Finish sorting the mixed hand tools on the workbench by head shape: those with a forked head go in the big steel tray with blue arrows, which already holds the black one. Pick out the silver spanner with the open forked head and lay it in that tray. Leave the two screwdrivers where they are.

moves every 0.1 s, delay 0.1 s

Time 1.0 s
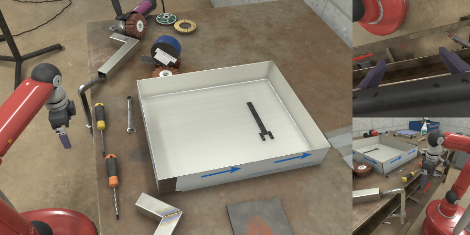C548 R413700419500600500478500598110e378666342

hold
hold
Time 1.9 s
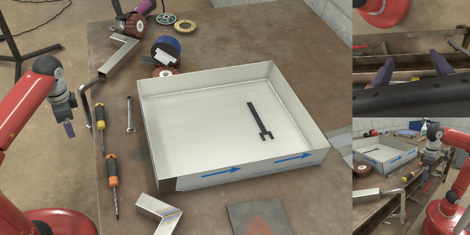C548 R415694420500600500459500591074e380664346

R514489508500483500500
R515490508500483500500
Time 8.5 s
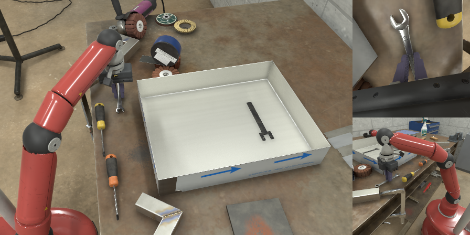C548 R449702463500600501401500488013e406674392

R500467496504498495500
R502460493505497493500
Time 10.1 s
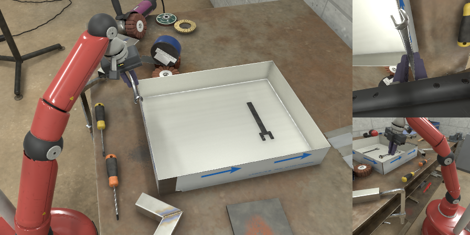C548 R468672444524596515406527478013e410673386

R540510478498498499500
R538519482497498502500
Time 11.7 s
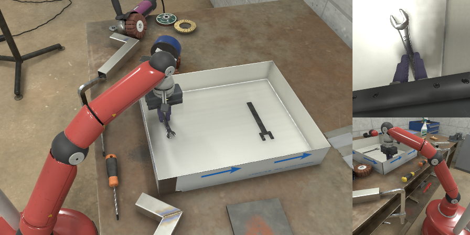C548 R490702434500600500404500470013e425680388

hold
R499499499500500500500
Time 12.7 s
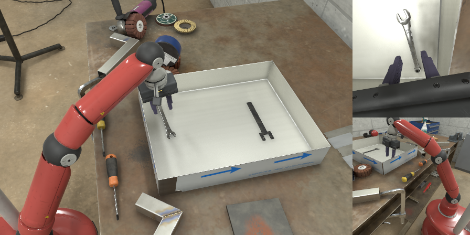C548 R489688434514598511406516471040e421677385

R498465497507500490500
R498474497506500492500
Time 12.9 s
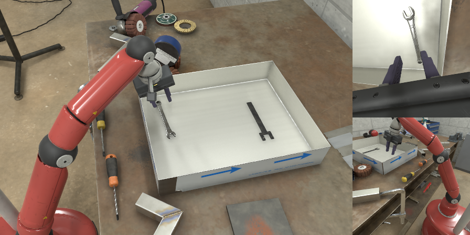C548 R489678433523596518408527473040e419675382

R498485498
hold
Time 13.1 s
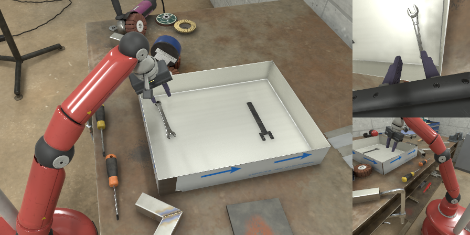C548 R488674433526594520409531474040e418674381

R500500499
R499500498500500499500
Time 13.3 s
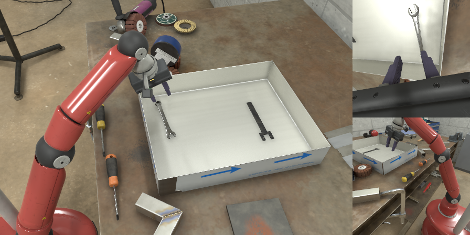C548 R488674433526594520409531474040e418674382

hold
hold
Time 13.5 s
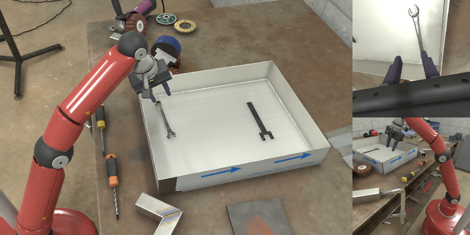C548 R488674433527594520409532474040e418674381

hold
R499499499
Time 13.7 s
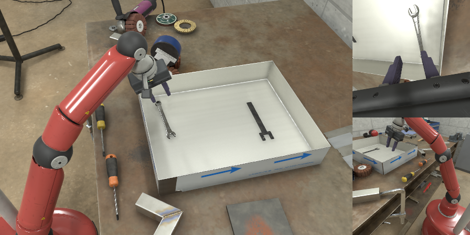C548 R488674433527594520409532474040e417673381

hold
hold
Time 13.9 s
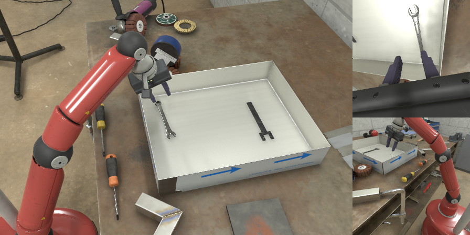C548 R488674433527594520409532474040e417673381

hold
hold
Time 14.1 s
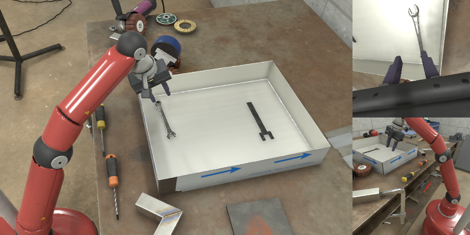C548 R488674433527594520409532474040e417673381

hold
hold
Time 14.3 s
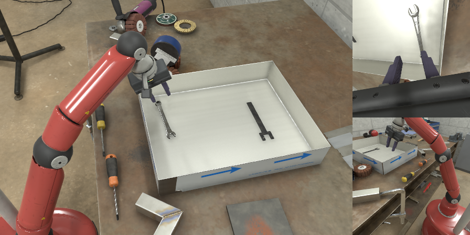C548 R488674433527594520409532474040e417673381

hold
hold
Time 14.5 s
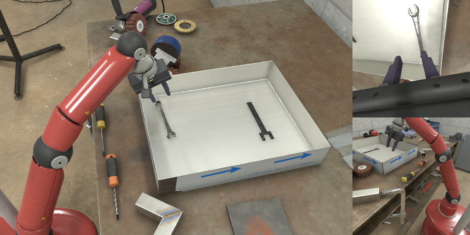C548 R488674433527594520409532474040e417673381

done
